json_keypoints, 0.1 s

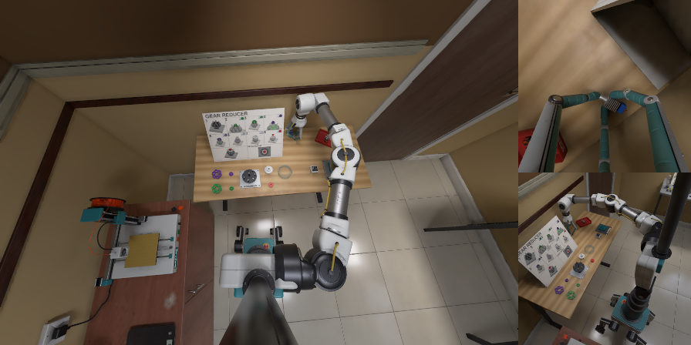R 758 -218 800, -1 -1 -100, 93 36 -2, 24, tips 0 -17 200, 17 9 200, -16 9 200. Base. Camera 144 -6 1753, 36 1 -93, 1 -100 0
{"arm": {"points": [759.3, -216.6, 919.8, 737.3, -225.5, 800.2, 777.9, -209.8, 799.4], "thumb": [0.0, -17.1, 199.8], "index": [16.6, 9.3, 199.7], "middle": [-16.2, 9.0, 200.1]}, "base": [0.0, 0.0, 0.000]}

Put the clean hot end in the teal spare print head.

{"arm": {"points": [759.6, -216.7, 920.0, 745.6, -222.5, 800.3, 770.2, -213.0, 799.8], "thumb": [0.0, -10.1, 196.8], "index": [6.6, 4.3, 195.7], "middle": [-5.2, 3.9, 195.1]}, "base": [0.0, 0.1, 0.000]}
